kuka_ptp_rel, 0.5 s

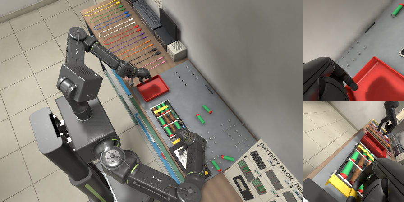R joints 83 60 -107 111 116 -42 -60, 416 -153 64, 0 7 -100, -3 100 7, 4, tips 14 27 89, 15 50 92, 6 37 53, -9 35 47, -18 35 43. L joints 99 75 -123 137 28 -55 79, 431 243 102, 10 -1 -99, -99 10 -10, 12, tips 13 -22 105, 13 -57 106, 6 -37 62, -8 -34 55, -18 -33 50. Torso joints 710. Base. Camera 103 -617 1370, 19 49 -85, 88 -47 -7

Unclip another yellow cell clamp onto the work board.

R: PTP_REL {A1 -6.09, A2 10.81, A3 5.00, A4 -9.74, A5 9.98, A6 -11.80, A7 -21.93}
R: GRIP(0.0)
L: PTP_REL {A1 -0.01, A2 -0.07, A3 0.00, A4 -0.13, A5 0.05, A6 0.08, A7 -0.01}
L: GRIP(12.2)
